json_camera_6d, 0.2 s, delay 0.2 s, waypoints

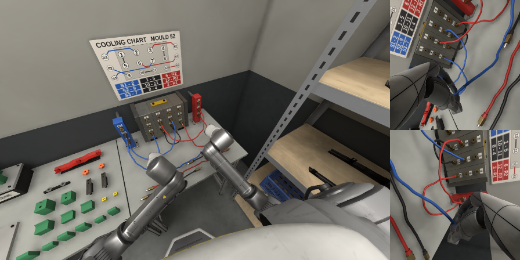R 123 34 770, 46 19 87, -69 -55 48, 0, tips 18 39 122, 19 61 124, 7 48 68, -11 46 60. L -201 197 642, -40 68 61, 17 71 -68, 0, tips 18 -40 123, 19 -62 124, 7 -48 69, -11 -45 61. Base. Camera 714, 0 -69 -73
{"right": {"position": [0.123, 0.034, 0.770], "rotation": [-0.567, 0.815, 0.116, -0.686, -0.545, 0.482], "gripper": 0.000, "thumb": [0.018, 0.039, 0.122], "index": [0.019, 0.061, 0.124], "middle": [0.007, 0.048, 0.068], "ring": [-0.011, 0.046, 0.060]}, "left": {"position": [-0.201, 0.197, 0.642], "rotation": [0.900, 0.165, 0.403, 0.174, 0.713, -0.679], "gripper": 0.000, "thumb": [0.018, -0.040, 0.123], "index": [0.019, -0.062, 0.124], "middle": [0.007, -0.048, 0.069], "ring": [-0.011, -0.045, 0.061]}, "base": [0.000, 0.000, 0.000]}

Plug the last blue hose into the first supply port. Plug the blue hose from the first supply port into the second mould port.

{"right": {"position": [0.075, 0.017, 0.741], "rotation": [-0.535, 0.840, 0.091, -0.729, -0.514, 0.452], "gripper": 0.000, "thumb": [0.018, 0.046, 0.120], "index": [0.020, 0.055, 0.122], "middle": [0.007, 0.048, 0.069], "ring": [-0.011, 0.045, 0.061]}, "left": {"position": [-0.228, 0.162, 0.620], "rotation": [0.912, 0.234, 0.338, 0.070, 0.722, -0.689], "gripper": 0.000, "thumb": [0.019, -0.049, 0.120], "index": [0.020, -0.053, 0.120], "middle": [0.007, -0.049, 0.068], "ring": [-0.011, -0.046, 0.061]}, "base": [0.000, 0.000, 0.000]}
